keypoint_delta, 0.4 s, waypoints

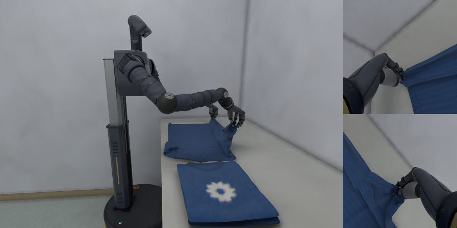R 358 305 987, 8 100 4, 91 -9 41, 0, tips 15 39 125, 22 51 126, 1 50 126, -12 47 122, -28 49 109. L 355 391 1486, 4 100 0, -99 4 -12, 0, tips 14 -37 125, 21 -50 126, 4 -51 126, -13 -47 122, -28 -49 109. Base. Camera 447, 0 23 97, 100 2 0

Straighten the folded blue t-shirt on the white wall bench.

R531514504490500495490502494t506540478i496476488m503489493r500501499l500500500 L516502501491500499491502499t506460479i497524488m501512493r500500500l500500500 B500500500
